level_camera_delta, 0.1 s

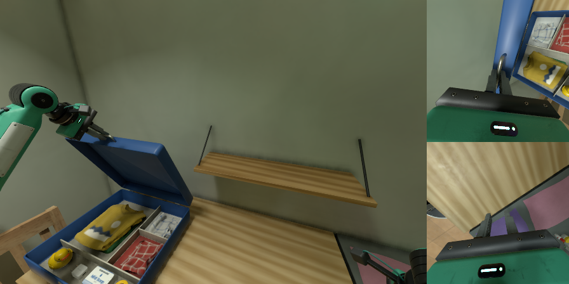R 387 503 192, 6 98 17, 67 -16 73, 30. L -412 181 562, 25 70 67, -24 71 -66, 8. Base. Head 20 20. Camera 695, 0 35 94, 100 0 0

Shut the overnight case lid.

R500500500500500500500 L490513475500500499499 B500500500
